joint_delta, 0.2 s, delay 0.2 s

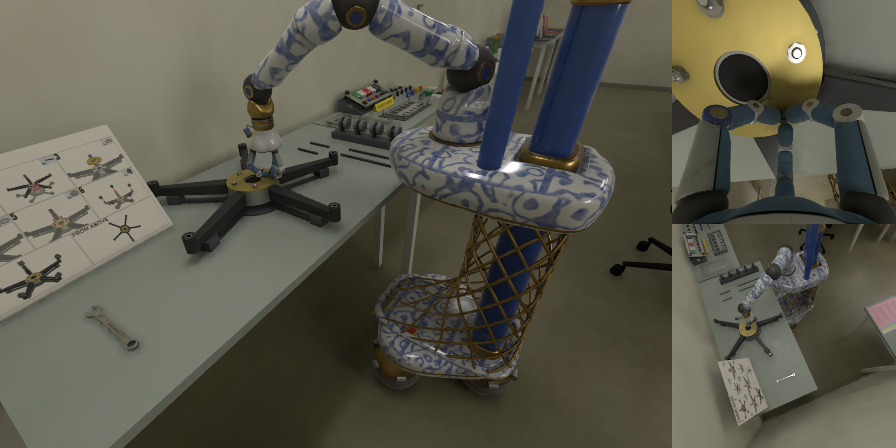R joints -59 59 -39 85 43 51 135, 507 298 855, 1 0 -100, -63 -78 -1, 10, tips 0 -13 132, 12 4 132, -11 9 133. Torso joints 577. Base. Camera -193 916 1296, 50 -66 -56, -81 -58 -3

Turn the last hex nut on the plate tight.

R554473587497408471072510t500495500i505504500m495502499 B500500500
